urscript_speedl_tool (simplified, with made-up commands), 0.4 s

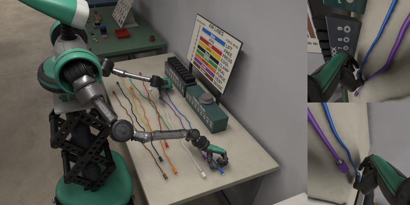R 311 975 748, 22 74 -63, 94 1 35, 8, tips 17 30 107, 18 64 108, 6 43 74, -10 40 66, -21 39 59. L 66 976 1423, -21 75 62, -94 1 -33, 5, tips 18 -32 105, 18 -61 107, 6 -43 74, -10 -40 65, -21 -39 59. Base. Camera 982, 0 61 79, 100 0 0

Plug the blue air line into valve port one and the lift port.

right: speedl(in_tool([0.011, -0.002, 0.013, 0.00, 0.00, 0.00]), a=5)
right: rq_move(232)
right: set_thumb([0.000, 0.000, 0.000])
right: set_index([0.000, 0.000, 0.000])
right: set_middle([0.000, 0.000, 0.000])
right: set_ring([0.000, 0.000, 0.000])
right: set_little([0.000, 0.000, 0.000])
left: speedl(in_tool([0.007, -0.002, 0.008, 0.00, -0.02, -0.01]), a=5)
left: rq_move(236)
left: set_thumb([0.001, 0.000, 0.002])
left: set_index([-0.002, 0.001, 0.002])
left: set_middle([0.000, 0.000, 0.000])
left: set_ring([0.000, 0.000, 0.000])
left: set_little([0.000, 0.000, 0.000])
set_base([0.000, 0.000, 0.000])
